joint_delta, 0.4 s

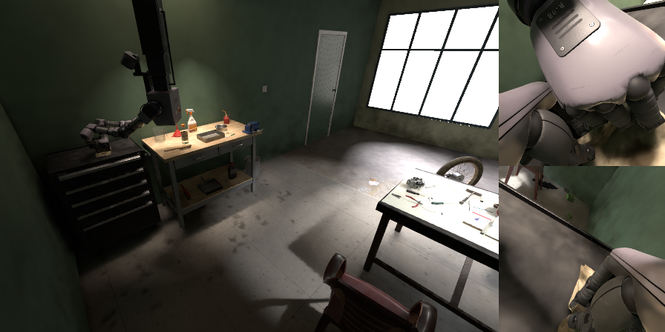R joints 50 -16 48 26 -104 -95, 579 -26 232, 1 -1 -100, -39 92 -2, 2, tips 14 33 125, 21 49 125, 5 50 126, -11 40 63, -27 37 56. L joints 51 -17 46 20 -76 -57, 659 7 232, 0 1 -100, -39 92 1, 4, tips 15 -35 125, 21 -53 126, 5 -55 126, -12 -41 60, -27 -39 54. Torso joints 563. Base. Camera -586 1863 1037, -4 -88 -47, -100 5 0

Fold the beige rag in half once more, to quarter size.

R497499513504491509498t502511497i500497499m500495498r500501497l500501498 L498499511497489504496t501488497i500505498m500504498r500500500l500500500 B500500500
